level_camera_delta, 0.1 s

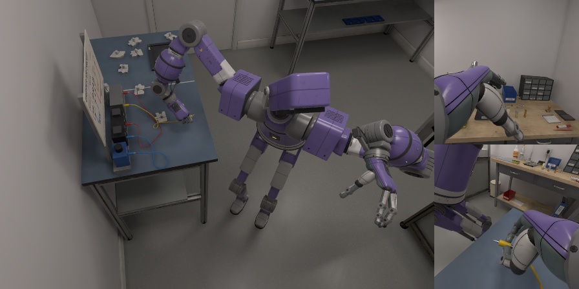R -92 1109 944, 33 92 24, 51 4 -86, 0, tips 18 35 105, 19 56 108, 6 43 69, -10 40 61. L 413 718 318, -53 62 -58, -41 41 81, 96, tips 15 12 123, 21 -106 124, 4 -106 125, -13 -107 122. Base. Camera 1172, 3 81 58, 100 -4 0

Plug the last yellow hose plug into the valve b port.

R488478495502472501500t501506498i501493497m500500497r500501497 L500500500500500500500
